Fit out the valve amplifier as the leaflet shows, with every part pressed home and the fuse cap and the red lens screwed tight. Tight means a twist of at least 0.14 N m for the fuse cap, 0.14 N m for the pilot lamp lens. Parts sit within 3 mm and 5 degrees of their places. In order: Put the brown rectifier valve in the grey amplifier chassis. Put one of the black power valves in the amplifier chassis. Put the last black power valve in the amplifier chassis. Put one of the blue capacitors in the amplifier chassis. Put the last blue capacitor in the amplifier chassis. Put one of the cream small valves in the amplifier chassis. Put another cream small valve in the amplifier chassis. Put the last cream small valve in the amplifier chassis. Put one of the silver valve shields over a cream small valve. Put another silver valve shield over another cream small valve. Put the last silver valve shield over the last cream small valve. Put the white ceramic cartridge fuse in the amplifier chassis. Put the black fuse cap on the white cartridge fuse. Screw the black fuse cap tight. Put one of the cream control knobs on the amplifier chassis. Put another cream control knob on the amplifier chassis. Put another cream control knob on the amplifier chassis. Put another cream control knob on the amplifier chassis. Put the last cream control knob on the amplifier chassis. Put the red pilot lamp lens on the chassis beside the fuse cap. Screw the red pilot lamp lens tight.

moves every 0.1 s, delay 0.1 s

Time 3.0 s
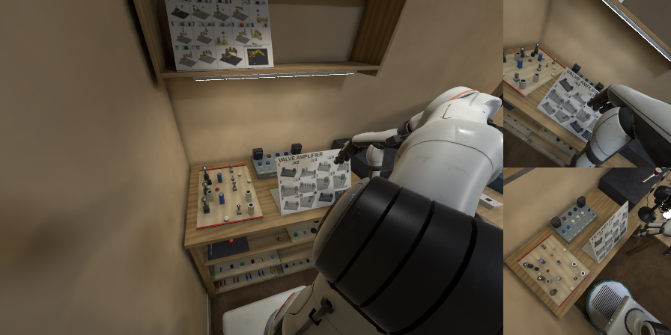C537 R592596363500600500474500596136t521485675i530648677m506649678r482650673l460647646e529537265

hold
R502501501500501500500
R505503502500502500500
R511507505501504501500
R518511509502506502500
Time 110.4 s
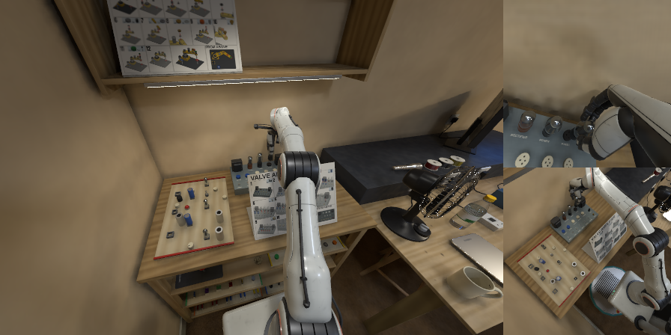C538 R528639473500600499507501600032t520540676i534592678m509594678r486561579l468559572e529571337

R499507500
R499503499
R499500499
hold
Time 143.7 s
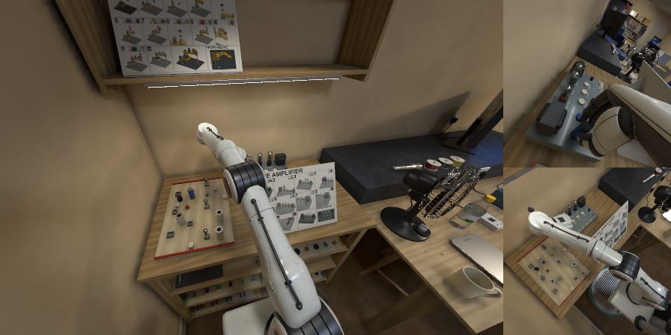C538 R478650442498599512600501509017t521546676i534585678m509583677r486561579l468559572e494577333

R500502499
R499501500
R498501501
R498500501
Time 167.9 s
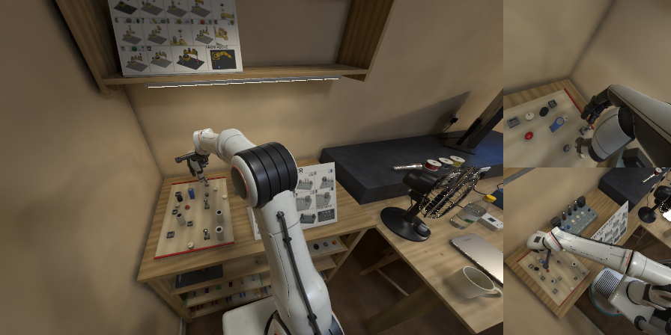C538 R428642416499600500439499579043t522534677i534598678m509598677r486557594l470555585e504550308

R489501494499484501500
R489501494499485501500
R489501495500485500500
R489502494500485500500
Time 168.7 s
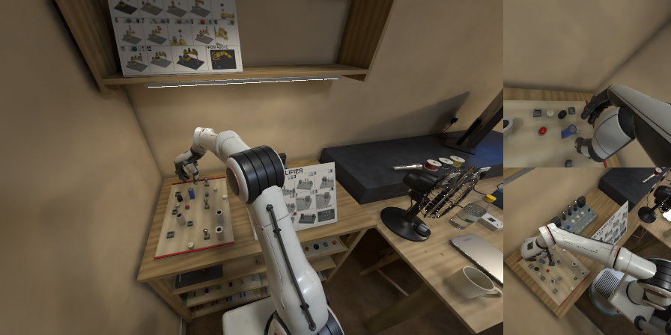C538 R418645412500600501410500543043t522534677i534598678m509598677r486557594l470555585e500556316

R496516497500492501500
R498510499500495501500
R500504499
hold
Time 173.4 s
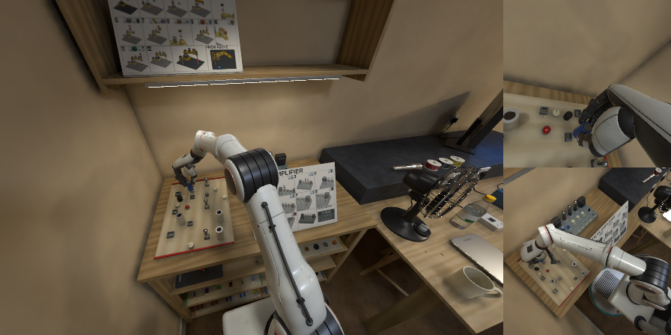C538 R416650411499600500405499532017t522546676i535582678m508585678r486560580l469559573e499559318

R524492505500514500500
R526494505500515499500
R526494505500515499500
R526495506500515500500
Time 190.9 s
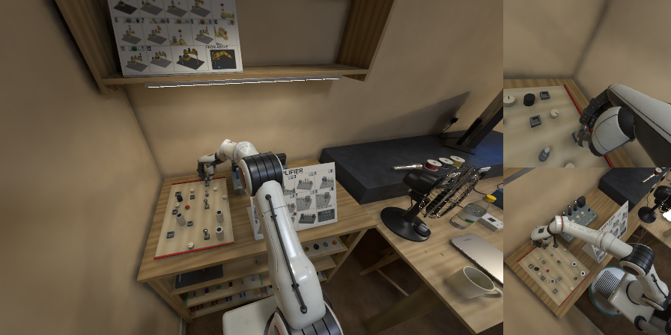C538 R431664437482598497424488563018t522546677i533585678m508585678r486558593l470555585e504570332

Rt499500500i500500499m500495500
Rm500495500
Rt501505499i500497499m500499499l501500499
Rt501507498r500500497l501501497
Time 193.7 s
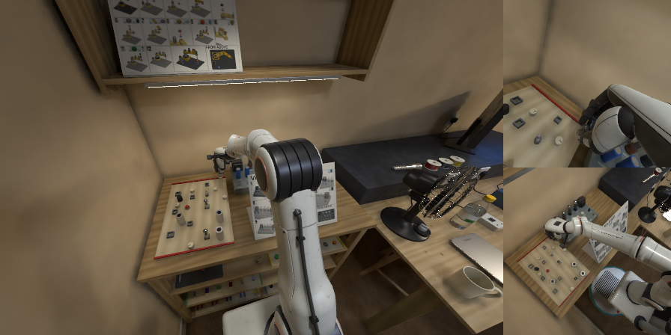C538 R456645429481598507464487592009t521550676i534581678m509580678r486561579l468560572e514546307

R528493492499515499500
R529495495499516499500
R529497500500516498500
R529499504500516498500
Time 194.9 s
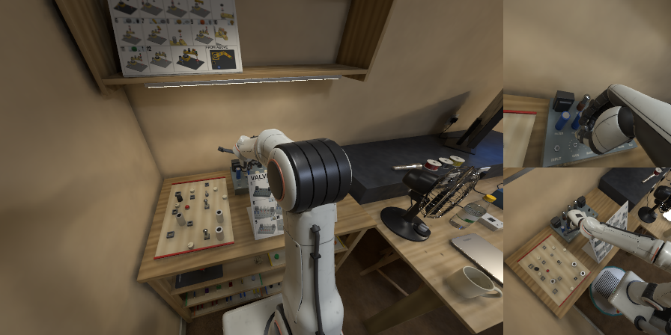C538 R491642431490598516529488595009t521550676i534581678m509580678r486561579l468560572e519542298

R529500506500516499500
R528500507500516499500
R525501510500514499500
R516503520500510499500
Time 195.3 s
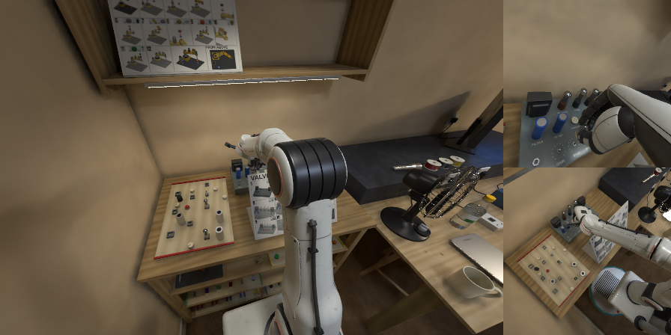C538 R504643435494598518553488584009t521550676i534581678m509580678r486561579l468560572e519543301

R506506529500506499500
R499509532
R497511528500501499500t505531488i496482492m499487494
R497510518
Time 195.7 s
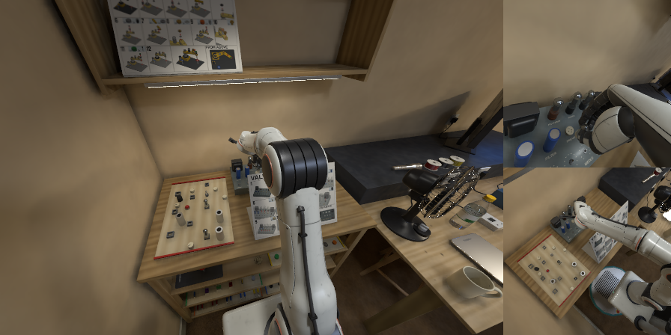C538 R509645444496598518561488578009t521550676i534581678m509580678r486561579l468560572e517549312

R498508509
R499504503
hold
R500499499501500500500
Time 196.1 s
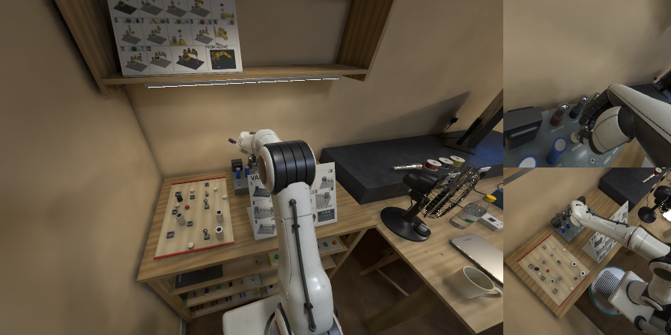C538 R508649451497598517562488578009t521550676i533581678m508580678r486561579l468560572e516553317

hold
hold
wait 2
R500499500
hold
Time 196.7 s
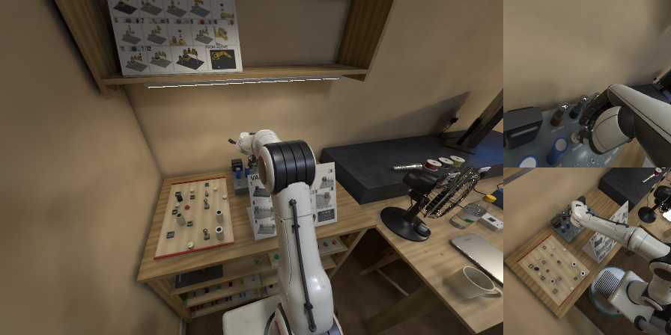C538 R507649451497598518562487578009t521550676i533581678m508580678r486561579l468560572e516553317

hold
hold
hold
R500500499499500501500
R500500500
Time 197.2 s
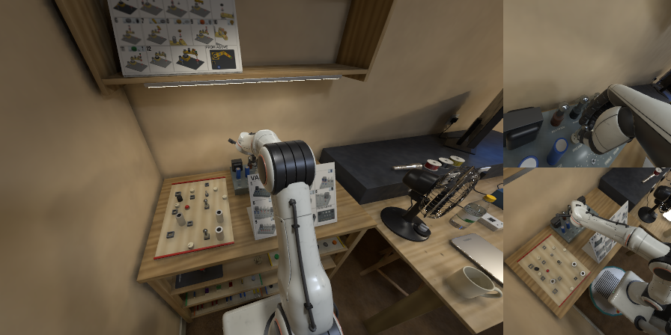C538 R507649451497598518562488578009t521550676i533581678m508580678r486561579l468560572e515553317

R500501500498499501500
hold
R501500499500500501500
R501500499
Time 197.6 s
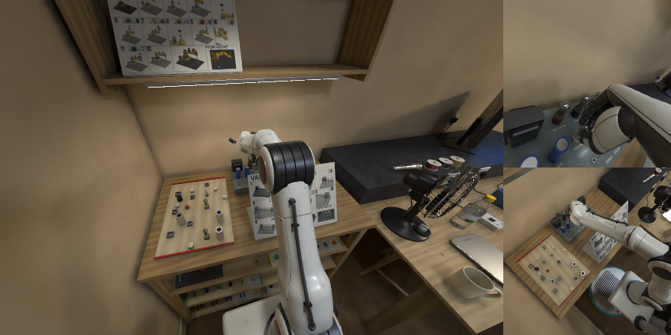C538 R507650451496599516561490579009t521550676i533581678m508580678r486561579l468560572e516553318

R501501499
R500501500
hold
R500500499
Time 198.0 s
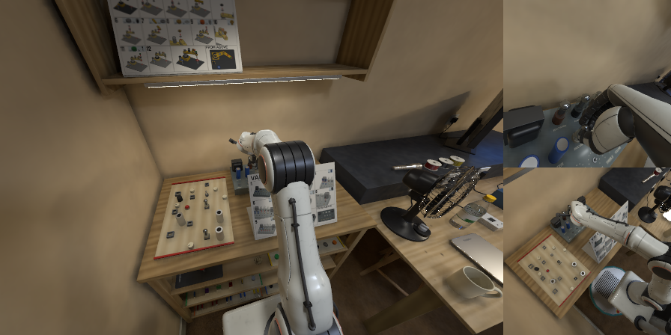C538 R507651452495599516561490578009t521550676i533581678m508580678r486561579l468560572e516554318

R501501499i497481492m500488495
R501502499
hold
R500499499
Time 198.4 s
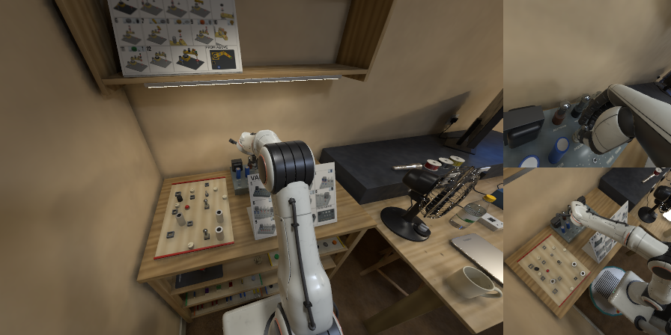C538 R506651453495599516561490578009t522550676i535580678m509580678r486561579l468560572e514554319

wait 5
R501500499
R501501499
R500502499
R500503499
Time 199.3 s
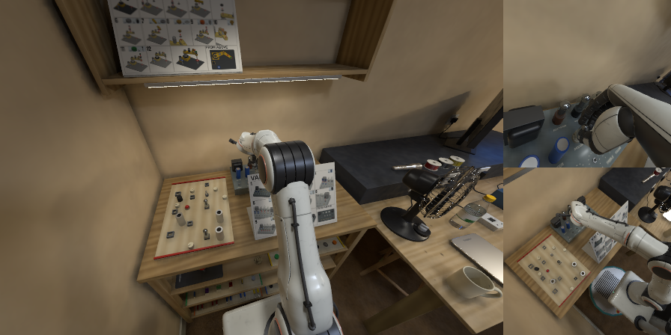C538 R506651453495599516561490578009t522550676i535580678m509580678r486561579l468560572e514554319

hold
R501504499
R501503499
R500502498
R500502499
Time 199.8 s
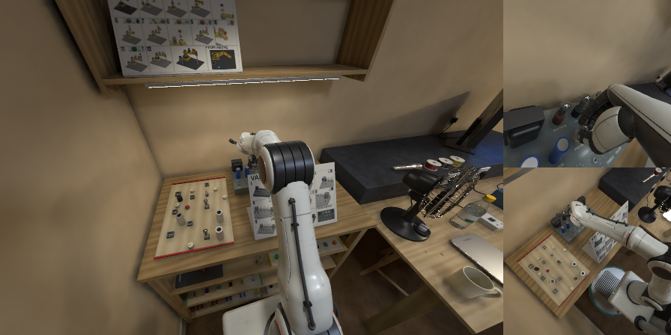C538 R505651453495599516561490578009t522550676i535580678m509580678r486561579l468560572e514554320

R500501500
R502500499
hold
R501500498
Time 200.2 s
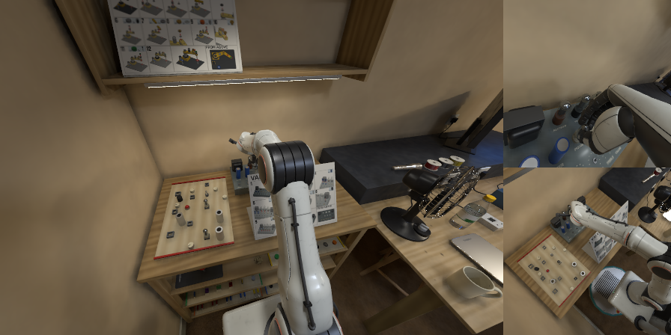C538 R507651452495599516561490578009t522550676i535580678m509580678r486561579l468560572e516554318

R500499497
R500500498
R500501500
R501502500
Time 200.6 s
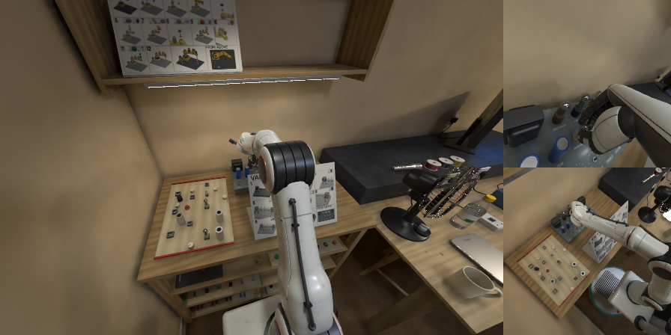C538 R507651451495599516561490578009t522550676i535580678m509580678r486561579l468560572e516553318

R501503499t506530488i495480492
R500503499
R500502499
R500501498
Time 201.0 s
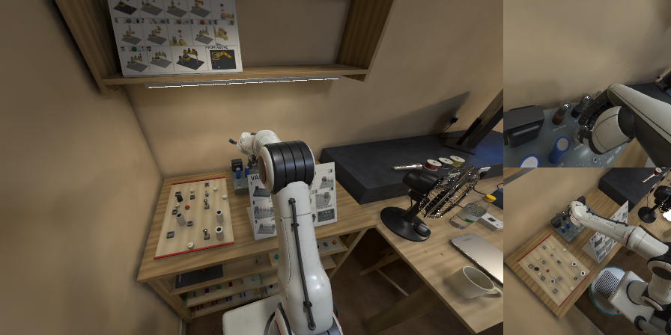C538 R505651453495599516561490578009t522550676i535581678m509580678r486561579l468560572e514554319

R499501498
hold
R499500499
R499500500
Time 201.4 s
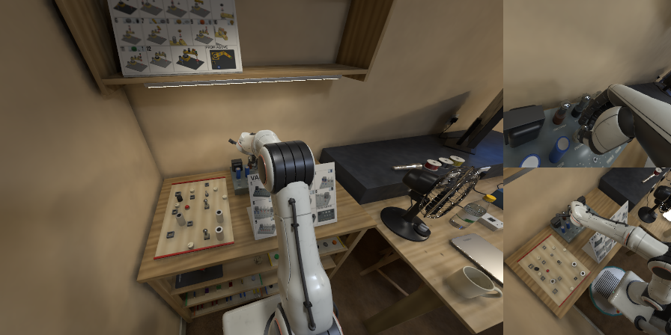C538 R507651451496599516561490578009t522550676i534581678m509580678r486561579l468560572e516554318

hold
R500499501
R501500501
R501501500
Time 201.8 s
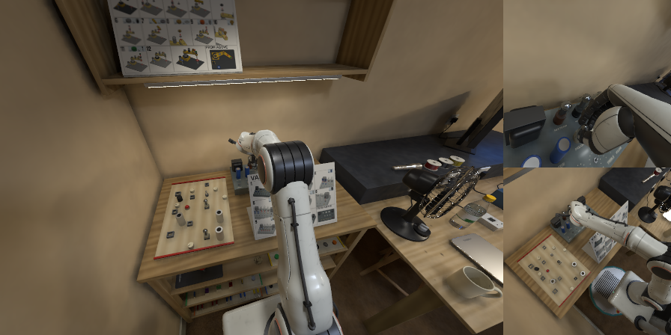C538 R506651452495599516561490578009t522550676i534581678m509580678r486561579l468560572e515554319

R501502499
R501503498
hold
R501502499
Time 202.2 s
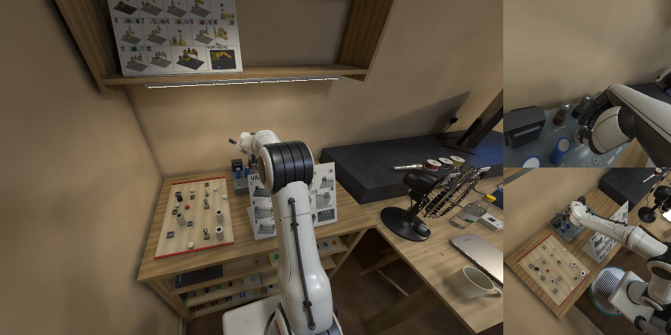C538 R505651453495599516561490578009t522550676i534581678m509580678r486561579l468560572e514554320

R502501500
R503501499
hold
R503500499
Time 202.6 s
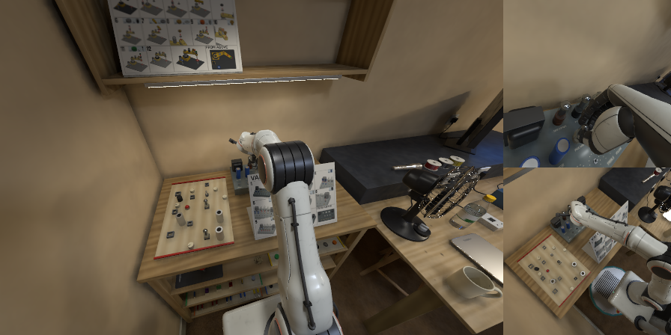C538 R507651452495599516561490578009t523550676i534581678m509580678r486561579l468560572e516554319

hold
R502499499
R502499498
R501500498
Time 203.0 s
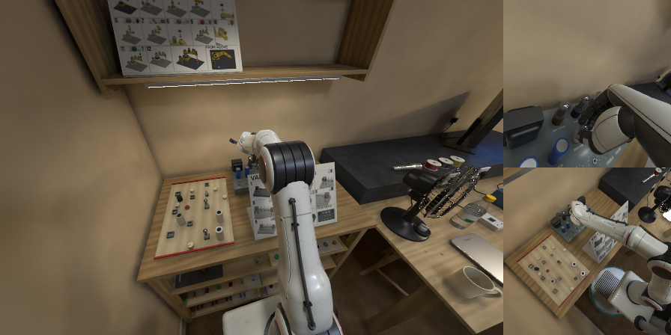C538 R507651452495599516561490578009t523550676i534581678m509580678r486561579l468560572e516554318

R501501498
R500502499
hold
R500503499
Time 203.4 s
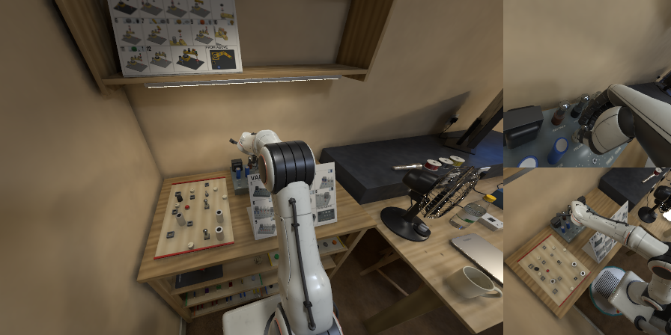C538 R506651453495599516561490578009t523550676i534581678m509580678r486561579l468560572e514554319

hold
R501501497
R500501497t505530489i495479491
hold
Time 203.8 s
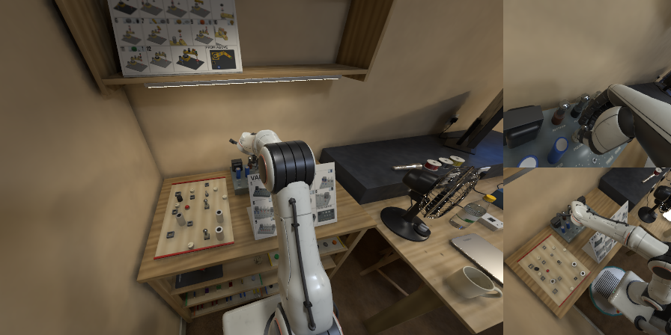C538 R506651452495599516561490578009t523550676i534581678m509580678r486561579l468560572e514554319

R499500497
hold
hold
R498499499
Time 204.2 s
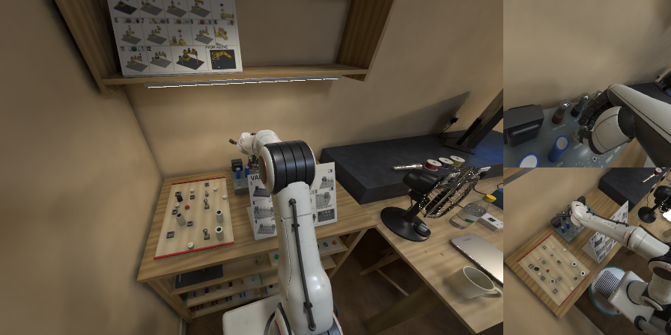C538 R507651451495599516561490578009t522550676i534580678m509580678r486561579l468560572e516553318

R498500499
R499501499
R501502499
hold
R501503499
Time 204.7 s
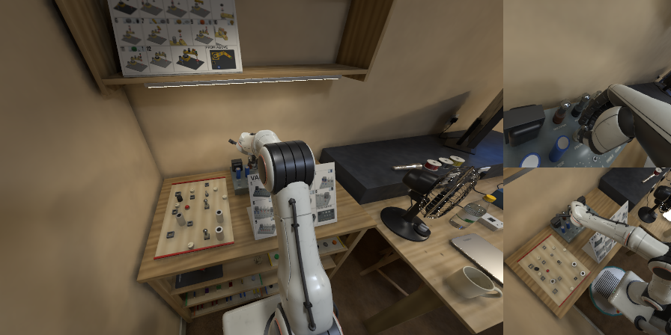C538 R505651452495599516561490578009t522550676i534580678m509580678r486561579l468560572e514553319

hold
R500501500
hold
R500501499
R499500499
